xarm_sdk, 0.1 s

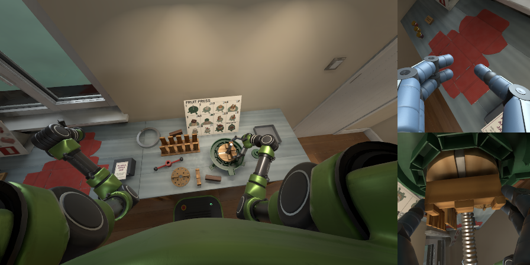R 436 -273 140, -3 59 -80, -100 -3 2, 98, tips 0 -57 145, 12 58 146, -12 58 147. L 472 614 353, 20 73 -66, 65 -60 -47, 29, tips 0 23 146, 12 -23 146, -12 -22 146. Base. Head -6 59. Camera 100 -6 950, 51 -5 -86, -10 -99 0
right.set_servo_cartesian([436.0, -273.5, 139.7, 178.6, 36.5, -89.3])
right.set_gripper_position(658)
right.move_thumb(0.0, -56.9, 145.3)
right.move_index(11.5, 57.7, 146.3)
right.move_middle(-11.5, 57.9, 146.6)
left.set_servo_cartesian([471.8, 614.2, 353.1, -144.4, -36.3, 24.4])
left.set_gripper_position(194)
left.move_thumb(0.0, 23.5, 145.7)
left.move_index(11.5, -22.6, 146.2)
left.move_middle(-11.5, -22.2, 146.5)
base.move(0.0, 0.0, 0.0)
head.move(-5.8, 58.9)

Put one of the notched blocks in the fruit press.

right.set_servo_cartesian([436.0, -273.3, 139.1, 178.6, 36.7, -89.3])
right.set_gripper_position(559)
right.move_thumb(0.0, -27.6, 144.6)
right.move_index(11.5, 30.9, 146.2)
right.move_middle(-11.5, 34.6, 147.3)
left.set_servo_cartesian([471.9, 614.2, 353.0, -144.4, -36.3, 24.4])
left.set_gripper_position(193)
left.move_thumb(0.0, 23.4, 145.7)
left.move_index(11.5, -22.7, 146.1)
left.move_middle(-11.5, -22.3, 146.4)
base.move(0.0, 0.1, 0.0)
